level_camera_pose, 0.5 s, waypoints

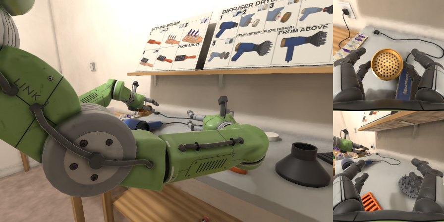R 134 167 610, -10 0 99, 99 0 10, 104, tips 18 -60 146, 18 60 147, -18 60 147, -18 -60 147. L -114 189 926, 37 47 80, 91 0 -42, 102, tips 18 59 146, 18 -59 147, -18 -46 149, -18 40 150. Base. Camera 293, -1 22 97, 100 4 0
R533542402490500599599500510104t500500500i500500500m500500500r500500500 L471547482537547580591500458102t500500500i500500500m500500500r500500500 B500500500

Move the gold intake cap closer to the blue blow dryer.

R515538392446500584584500554103 L496535458565516574576481437102m500511500r500490500
